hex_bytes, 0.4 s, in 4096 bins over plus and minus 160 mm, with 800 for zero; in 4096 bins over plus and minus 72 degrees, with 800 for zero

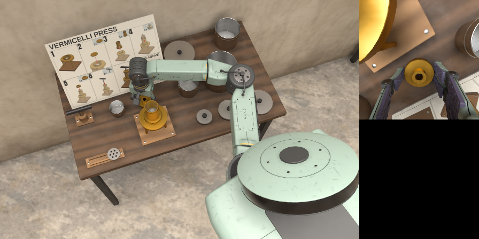R -147 1398 690, 0 100 0, -97 0 23, 59. Base. Camera 1419, 0 92 40, 100 0 0

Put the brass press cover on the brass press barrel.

7FE80063080080080096F800800800
